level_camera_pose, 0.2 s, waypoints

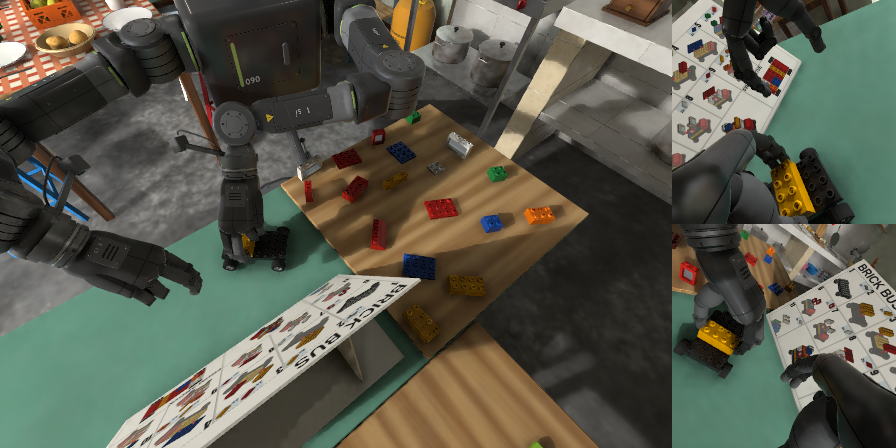R -281 480 203, 0 100 0, 99 -1 -12, 83, tips 15 -2 124, 24 96 126, 6 96 125, -10 40 66, -21 39 60. L -183 540 317, 2 100 -2, 3 2 100, 57, tips 16 -10 124, 24 -83 125, 6 -82 125, -10 -43 56, -22 -42 51. Base. Camera 592, 0 84 55, 100 1 0
R430620301500600500599499488083t500500500i500500500m500500500r500500500l500500500 L454635329502600498503502600057t500500500i500500500m500500500r500500500l500500500 B500500500

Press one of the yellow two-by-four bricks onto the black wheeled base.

R430620301500600500599500488084m500499500 L454639329502600499503501600042t503462490i499518498m500518496r499500500
